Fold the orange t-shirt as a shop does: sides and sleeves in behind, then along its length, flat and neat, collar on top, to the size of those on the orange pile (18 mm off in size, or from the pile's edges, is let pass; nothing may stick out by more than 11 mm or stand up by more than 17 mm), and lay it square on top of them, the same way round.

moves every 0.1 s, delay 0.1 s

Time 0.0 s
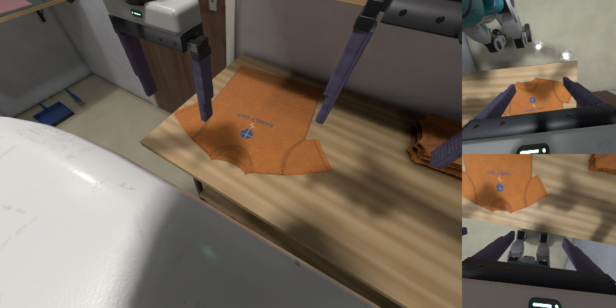C555 R548549286500600500586500449128e603514246 L475565321500600500414500551128e403488300 E531555

hold
E491499
E468495
E436490
E403484
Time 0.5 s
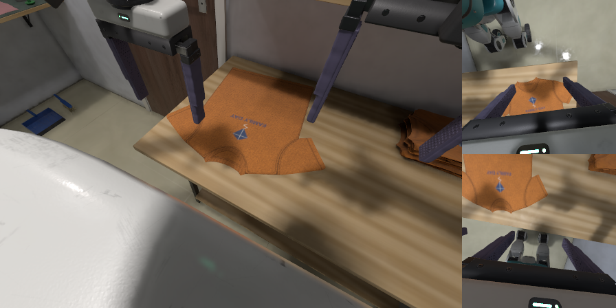C555 R544549289500600500589500455128e601514253 L468565318500600500411500545128e398489293 E527555

E377480
E363478
E362478
E375481
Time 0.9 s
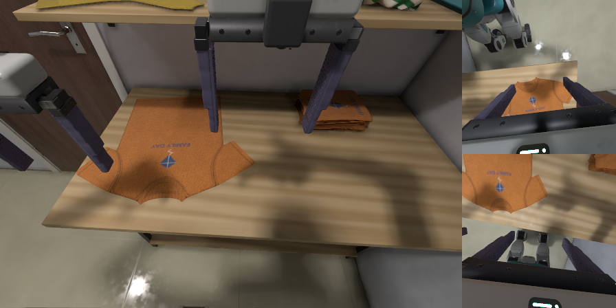C550 R506552301500600500600500506128e575516298 L427567288500600500400500494128e379491231 E497550

E401485
E436490
hold
hold
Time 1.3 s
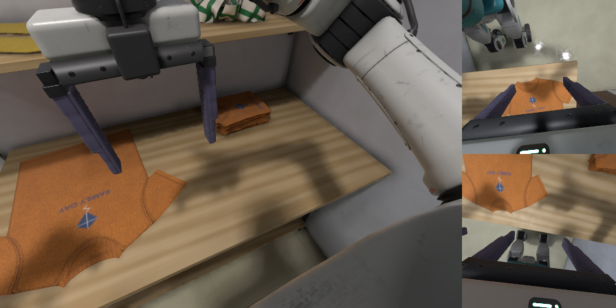C546 R476553296500600500589500546128e539517321 L408569252500600500411500454128e387492181 E473546

hold
hold
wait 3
B506500500
B518500500
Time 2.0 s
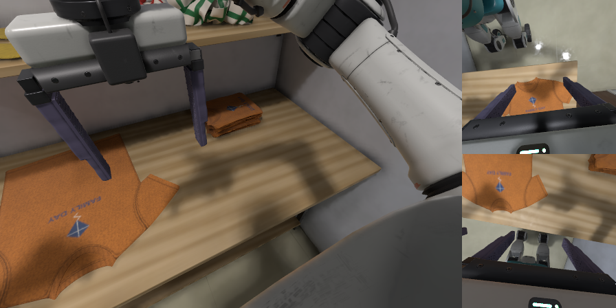C546 R474553295500600500588500548128e537518322 L407569250500600500412500452128e388492178 E471546

B534500500
B546500500
B553500500
B553500500
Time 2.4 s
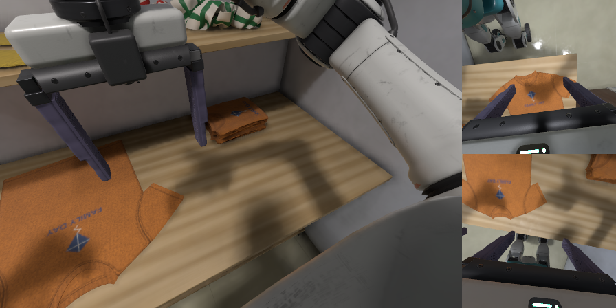C546 R474553295500600500588500548128e537518322 L407569250500600500412500452128e388493178 E471546

B547500500
B535500500
B520500500
hold
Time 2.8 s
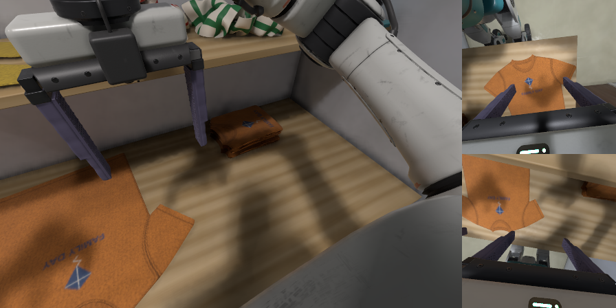C546 R474553295500600500588500548128e537517321 L407569250500600500412500452128e389492177 E471546

hold
hold
hold
hold
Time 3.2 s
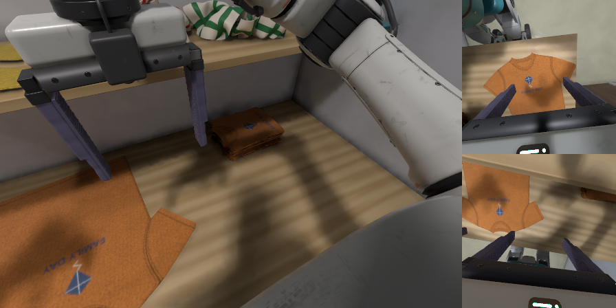C546 R474553295500600500588500548128e537518322 L407569250500600500412500452128e388492178 E471546

hold
hold
E507501
E529506
E561512
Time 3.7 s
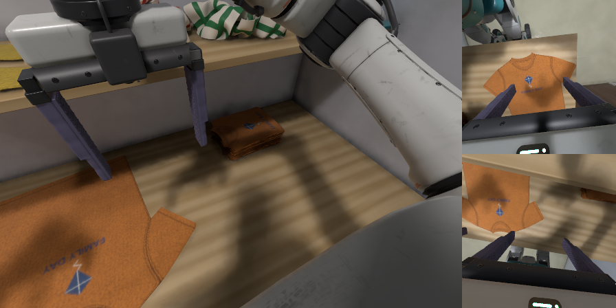C546 R474553295500600500588500547128e537518321 L407569250500600500412500453128e388492178 E472546

E593519
E614523
E619524
E607521
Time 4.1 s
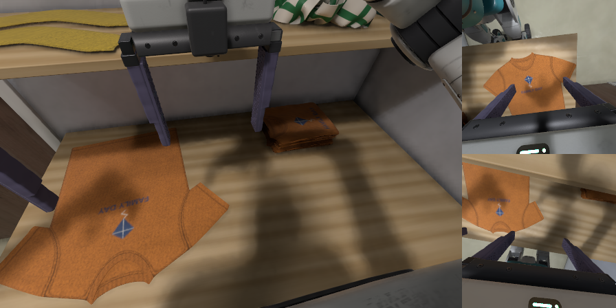C550 R499552301500600500599500516128e567516305 L421567281500600500401500484128e379491219 E491550

E578516
hold
hold
hold
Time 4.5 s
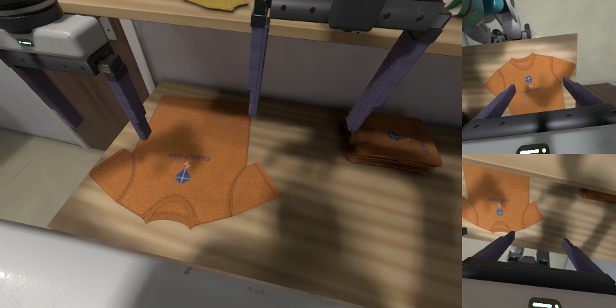C554 R528550297500600500597500477128e592514275 L448565308500600500403500523128e386489267 E513554

hold
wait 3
L499500500
L496501502501499500500
L490502504502497500500
